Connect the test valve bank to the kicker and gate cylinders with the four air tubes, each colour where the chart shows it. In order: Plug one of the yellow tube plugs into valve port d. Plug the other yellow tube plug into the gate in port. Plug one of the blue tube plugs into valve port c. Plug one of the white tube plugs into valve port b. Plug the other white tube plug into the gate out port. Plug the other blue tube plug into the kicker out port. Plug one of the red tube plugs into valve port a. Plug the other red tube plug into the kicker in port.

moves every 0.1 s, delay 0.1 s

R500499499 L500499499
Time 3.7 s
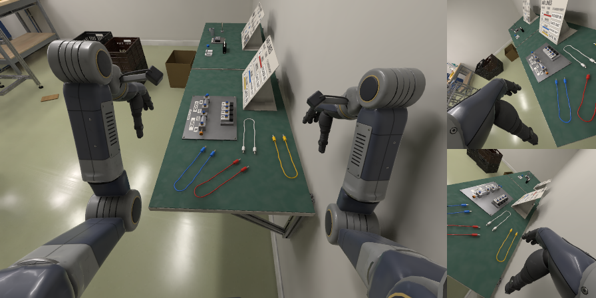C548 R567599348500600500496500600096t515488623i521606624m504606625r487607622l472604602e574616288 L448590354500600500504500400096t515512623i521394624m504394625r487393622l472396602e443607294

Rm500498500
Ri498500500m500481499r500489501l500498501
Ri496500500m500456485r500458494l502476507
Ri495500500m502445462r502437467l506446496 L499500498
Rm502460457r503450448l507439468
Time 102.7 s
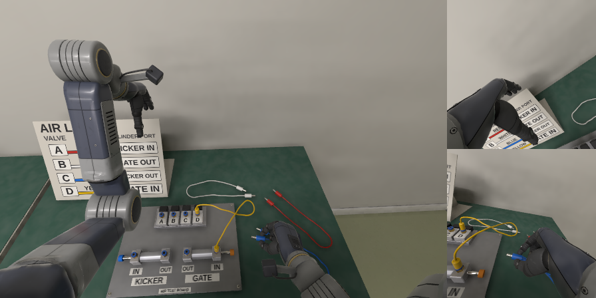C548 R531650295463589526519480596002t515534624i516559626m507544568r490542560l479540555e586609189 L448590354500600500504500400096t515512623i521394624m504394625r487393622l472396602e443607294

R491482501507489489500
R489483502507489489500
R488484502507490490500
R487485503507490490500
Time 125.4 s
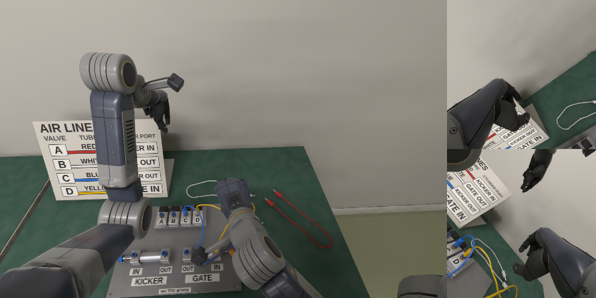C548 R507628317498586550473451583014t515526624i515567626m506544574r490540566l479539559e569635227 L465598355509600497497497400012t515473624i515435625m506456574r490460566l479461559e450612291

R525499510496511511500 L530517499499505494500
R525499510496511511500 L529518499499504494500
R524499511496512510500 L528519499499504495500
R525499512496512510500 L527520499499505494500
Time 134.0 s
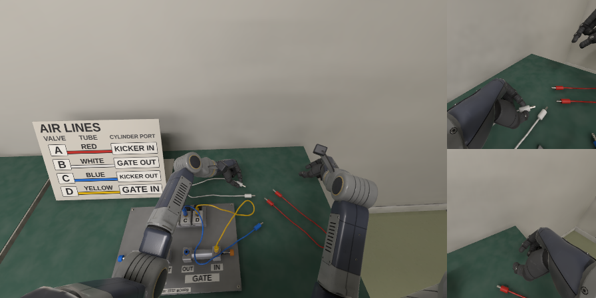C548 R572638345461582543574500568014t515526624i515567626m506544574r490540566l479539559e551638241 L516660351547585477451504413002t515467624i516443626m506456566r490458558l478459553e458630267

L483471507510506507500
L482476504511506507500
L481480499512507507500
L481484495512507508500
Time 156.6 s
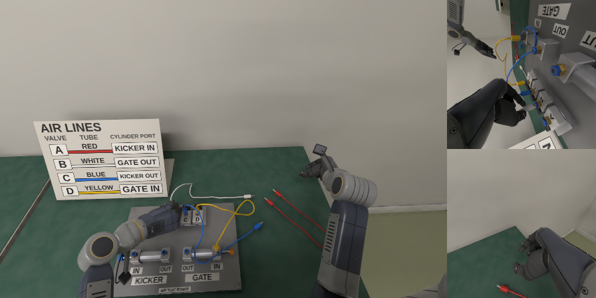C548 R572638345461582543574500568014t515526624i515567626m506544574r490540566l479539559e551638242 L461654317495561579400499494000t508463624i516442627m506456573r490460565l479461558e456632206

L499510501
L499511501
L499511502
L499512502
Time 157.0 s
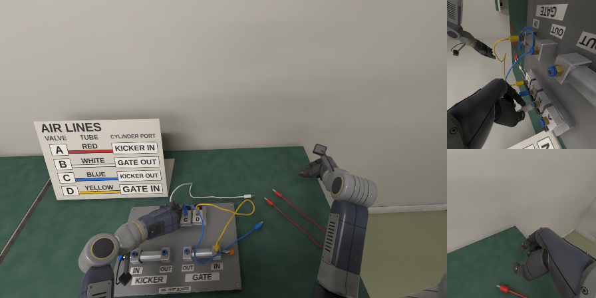C548 R572638346461582543574500568014t515526624i515567626m506544574r490540566l479539559e551638242 L461655317495560579400499494000t505463623i516442627m506456573r490460565l479461558e456632206

L499500502499500500500
hold
hold
hold
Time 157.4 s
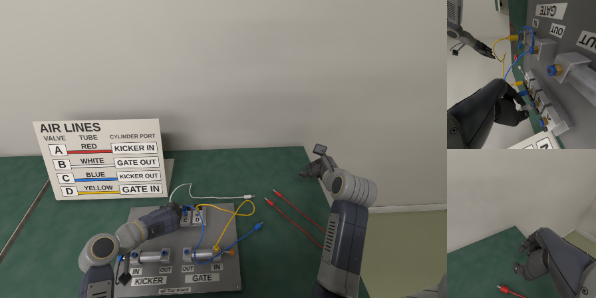C548 R572638345461582543574500568014t515526624i515567626m506544574r490540566l479539559e551638241 L461655316495561579400499494002t515466625i515441627m506456573r490460565l479461558e456632205

hold
hold
L500499500499500500500t500497499i500503499
Lt500499500i500501500
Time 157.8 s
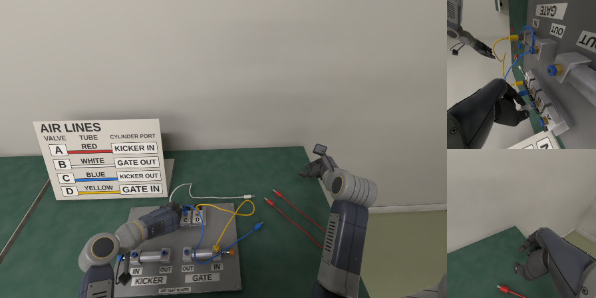C548 R572638345461582543574500568014t515526624i515567626m506544574r490540566l479539559e551638242 L461655317495562578400499494002t515466625i515441627m506456573r490460565l479461558e456632205

L500499500t500501500i500499500
Lt500503500i500497500
Lt500504500i500496500
Lt500506499i499493499
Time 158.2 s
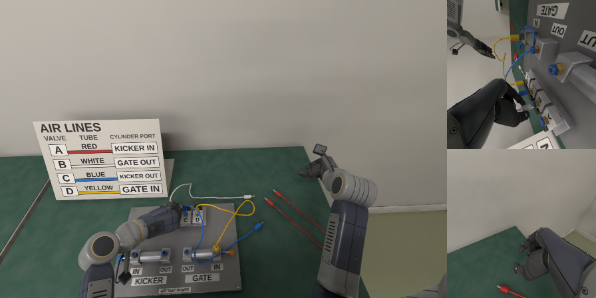C548 R572638345461582543574500568014t515526624i515567626m506544574r490540566l479539559e551638241 L461655317495562578400499494006t515469626i516438627m506456573r490460565l479461558e455632206

Lt500503499i499496499m500500501r500500501l500500501
Lt500500499i500499499
hold
Li500501500
L499498499t500499500
L499496499
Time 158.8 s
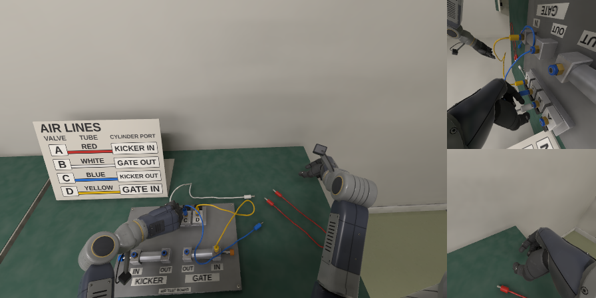C548 R572638345461582543574500568014t515526624i515567626m506544574r490540566l479539559e551638241 L461655317495562578400499494010t515471624i515436626m506456574r490460565l478461559e455632206

L500494500
L500492500500500499500
L500492500
L500492500
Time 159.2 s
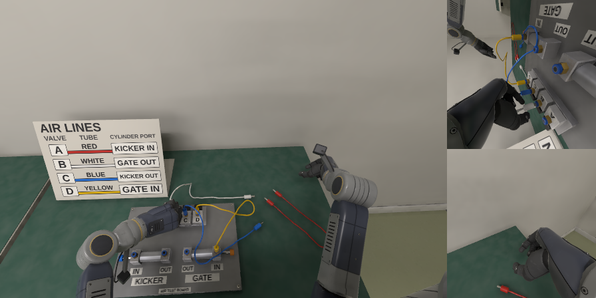C548 R572638345461582543574500568014t515526624i515567626m506544574r490540566l479539559e551638241 L461652317495562578400500494009t515470624i515436626m506456574r490460566l478461559e455632207

L500494500
hold
hold
hold
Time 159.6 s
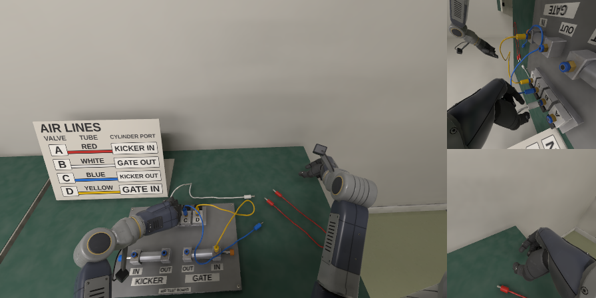C548 R572638345461582543574500568014t515526624i515567626m506544574r490540566l479539559e551638241 L461651317495562578400500494009t515470624i515436626m506456574r490460566l478461559e455633207

Lt500495500i501506500
L499500499
Lt500495500i501507500
Lt500495500
Lt500497499i500505499
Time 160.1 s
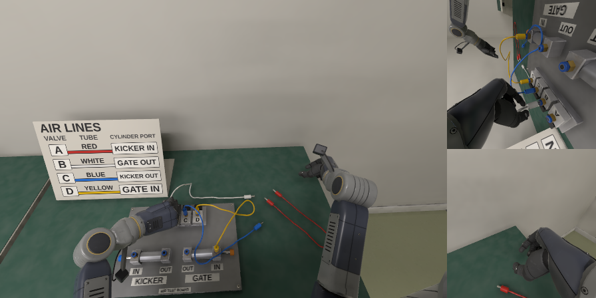C548 R572638345461582543574500568014t515526624i515567626m506544574r490540566l479539559e551638241 L461651317495562578400500494000t515464625i516443626m506456574r490460566l478461559e455633207

Lt500491497i501510496m500500498r500500499l501500499
L500500499t500499500i500501500m500500501r500500501l500500501
L500501499t500499500i501502500m500500501
L500502499t500495499i501507498m500500499r500500499l500500499
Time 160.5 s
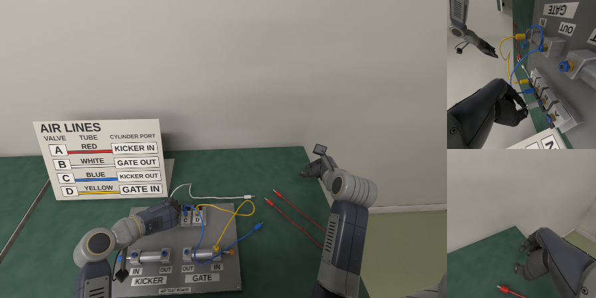C548 R572638345461582543574500568014t515526624i515567626m506544574r490540566l479539559e551638241 L461651317495562578400500494000t515462624i516445626m506456574r490460566l478461560e455633207

L500503499t501492497i502510496m500500497r500500497l501500497
L499504499t500494498i501507497m500500497
L499505499t500496499i501505498m500500497r500500497l501500497
L500506499m500500497r500500497
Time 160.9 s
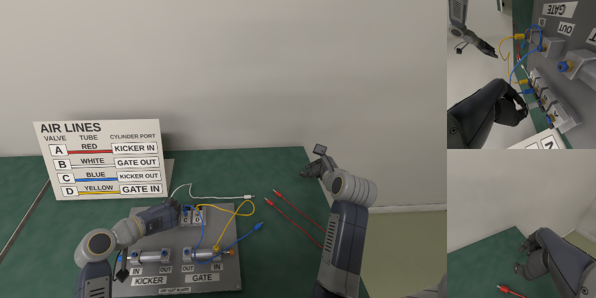C548 R572638345461582543574500568014t515526624i515567626m506544574r490540566l479539559e551638242 L461652318495562578400500494000t515461624i516445625m506456571r491460563l479461556e455633207

L500506499t500495499i501507498m500500497l500500498
L499507499m500500497r499499498l500499498
L499507498t500496499i501507498m500500497
L499508498t501497499i501506498l500499499
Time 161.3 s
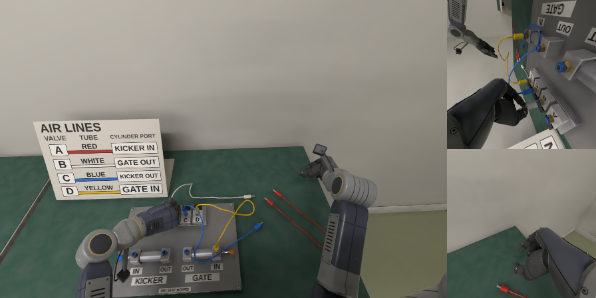C548 R572638345461582543574500568014t515526624i515567626m506544574r490540566l479539559e550638242 L461652318495561579400500494000t514461624i516445626m506456567r490460560l479460554e455632207

L499509499t501498500i501505499m500500499r500499499
L499509500t502499500i501504499m500500501r500499500l500500501
L499508500t502500500m500500503r500500502l500501502
L498509499499499500500
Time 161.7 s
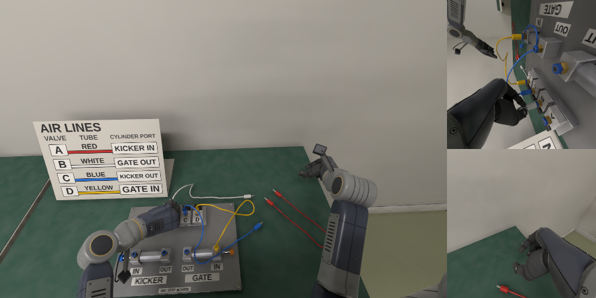C548 R572638345461582543574500568014t515526624i515567626m506544574r490540566l479539559e550638242 L461654318496561579400500494000t513461624i516445626m506456567r490459560l478460555e455632207

L498510499i500503499m500500503r500500502l501501502
L498510499m500500502r500500502
L498511499m500500502r500500502l501500502
L497512499m500500502
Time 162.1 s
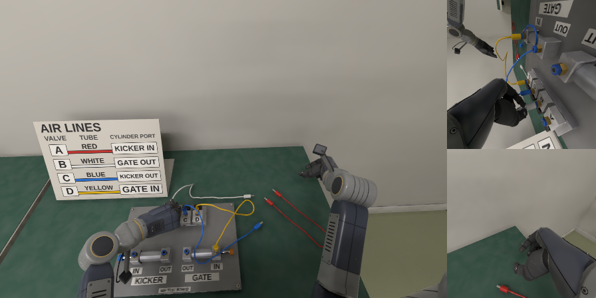C548 R572638345461582543574500568014t515526624i515567626m506544574r490540566l479539559e550638242 L461654318495561579400501493000t512462624i516444626m506456571r490459563l479460557e455632206

L499500500500500500500l500500501
L498499500499500500500i501505499
hold
hold
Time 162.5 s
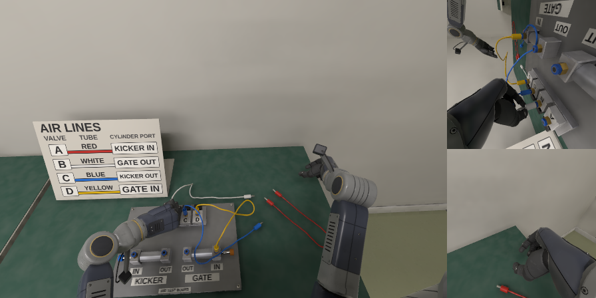C548 R572638345461582543574500568014t515526624i515567626m506544574r490540566l479539559e551638241 L461654317496561579400501494000t514462624i516444626m506456572r490459564l479460558e455632206

Lm500500499
hold
L498501499499500500500
L498502499t501500500i500502499m500500501
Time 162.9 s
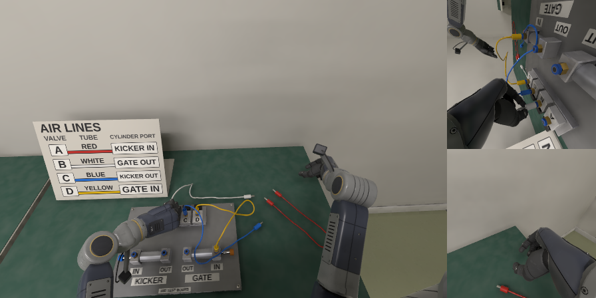C548 R572638345461582543574500568014t515526624i515567626m506544574r490540566l479539559e550638242 L461654317496562578400501494000t514462624i516444626m506456571r490459564l479460558e455632206

L498503499t501504500i499497499m500500502r500500502l500500501
L498506498t501507500i499494499m500500503l500500502
L498507498
L499506498t502505500i500496499
